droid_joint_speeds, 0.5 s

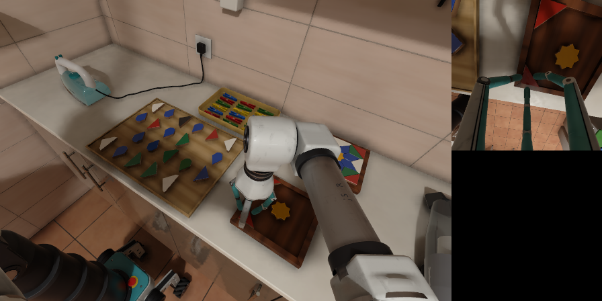R joints 74 80 -85 112 -97 81 -40, 396 -369 47, 0 0 -100, -30 -95 0, 30, tips 0 -19 200, 20 12 200, -18 12 200. Torso joints 441. Base. Camera 144 -430 598, 56 31 -76, 54 -84 5

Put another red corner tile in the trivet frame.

[0.17, -0.38, -0.05, 0.03, 0.01, 0.14, 0.26, 0.76, 0.000, -0.013, 0.000, 0.004, 0.002, 0.000, -0.007, 0.002, 0.000, 0.000, 0.000, 0.000, 0.000]
